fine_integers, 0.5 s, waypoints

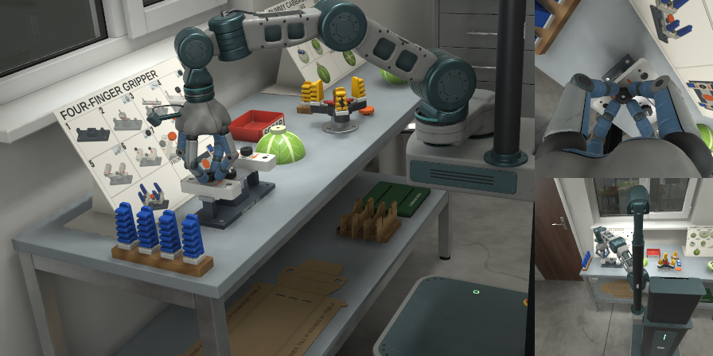R 458 504 108, 0 0 -100, 5 -100 0, 24, tips 0 -23 154, 22 0 156, 0 20 155, -22 0 156. Base. Camera -386 1677 706, 47 -79 -40, -87 -48 -9
45818,50401,10790,-31402,-820,2,2431,0,-2342,15382,2235,0,15637,0,1989,15517,-2180,0,15598,0,0,0

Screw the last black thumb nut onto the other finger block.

45851,50522,10862,-26982,-16101,-9,2710,0,-2496,15800,2476,0,15752,0,2518,15804,-2524,0,15796,14,3,5
